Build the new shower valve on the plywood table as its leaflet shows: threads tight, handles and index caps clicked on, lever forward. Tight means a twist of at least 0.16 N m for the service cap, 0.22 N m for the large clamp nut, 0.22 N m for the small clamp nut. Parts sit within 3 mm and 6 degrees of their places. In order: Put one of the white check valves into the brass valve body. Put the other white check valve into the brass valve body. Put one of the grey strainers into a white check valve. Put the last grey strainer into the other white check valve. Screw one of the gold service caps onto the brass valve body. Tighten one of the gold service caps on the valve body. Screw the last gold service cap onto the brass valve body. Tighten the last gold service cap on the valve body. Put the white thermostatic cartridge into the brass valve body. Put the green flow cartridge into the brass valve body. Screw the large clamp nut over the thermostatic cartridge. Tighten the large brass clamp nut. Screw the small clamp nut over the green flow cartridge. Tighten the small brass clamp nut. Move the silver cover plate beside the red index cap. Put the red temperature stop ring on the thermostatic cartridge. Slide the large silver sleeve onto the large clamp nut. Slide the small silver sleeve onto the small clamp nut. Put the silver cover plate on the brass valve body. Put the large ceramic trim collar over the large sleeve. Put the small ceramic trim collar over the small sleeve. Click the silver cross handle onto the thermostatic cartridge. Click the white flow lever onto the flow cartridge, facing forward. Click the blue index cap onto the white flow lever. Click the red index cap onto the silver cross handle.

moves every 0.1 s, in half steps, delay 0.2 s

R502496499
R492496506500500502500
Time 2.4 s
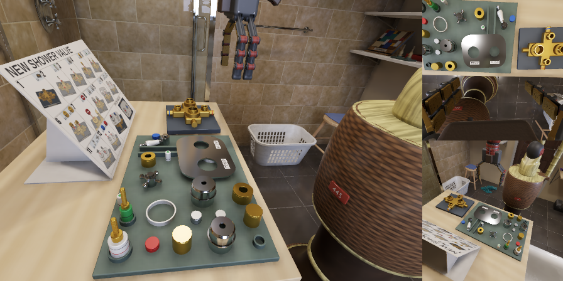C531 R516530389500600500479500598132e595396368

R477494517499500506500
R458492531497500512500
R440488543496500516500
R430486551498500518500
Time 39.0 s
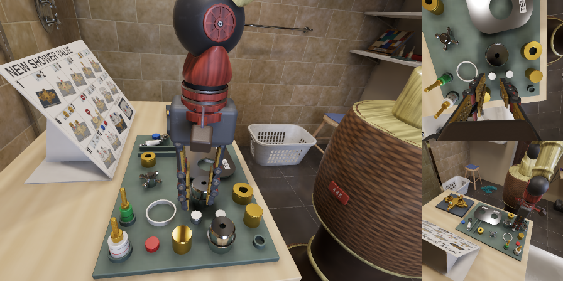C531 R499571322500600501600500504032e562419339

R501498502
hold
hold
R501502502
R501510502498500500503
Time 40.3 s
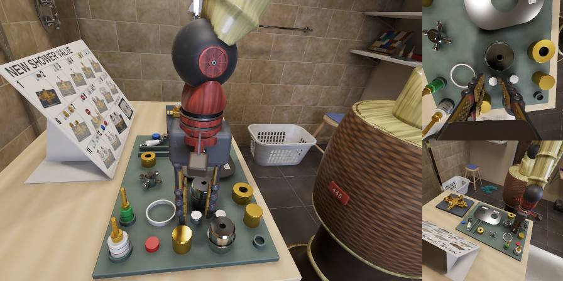C531 R499581322500600500600500504035e557426338

hold
hold
hold
hold
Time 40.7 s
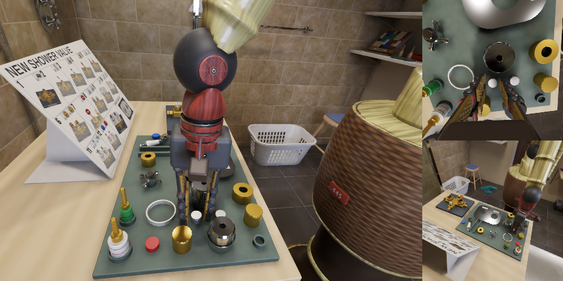C531 R499583322500600500600500504030e556427338

hold
R501496502500500500485
hold
hold
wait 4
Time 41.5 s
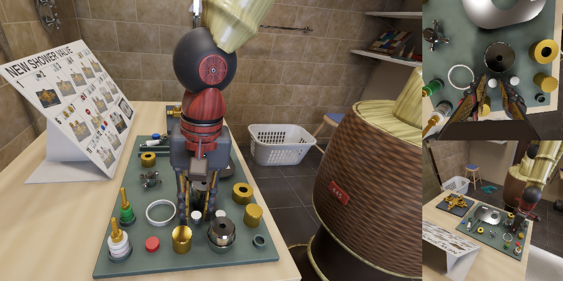C531 R499583322500600500600500504027e556427338

hold
hold
hold
R501480502
R501458502
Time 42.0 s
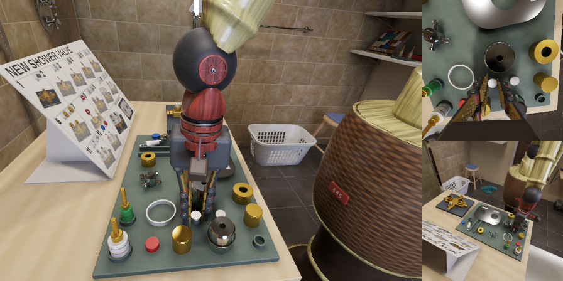C531 R499583322500600500600500504020e556427338

R501432502
R503418503
R500418510500498500500
R497432522500494500500
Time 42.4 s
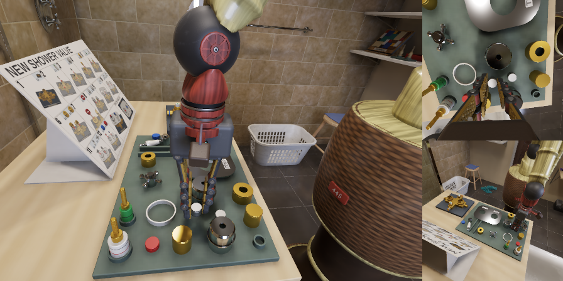C531 R499573322500600499600500504020e563419340

R494454542500482498500
R490472559500470498500
R487486571500466500500
R488490575502466500500
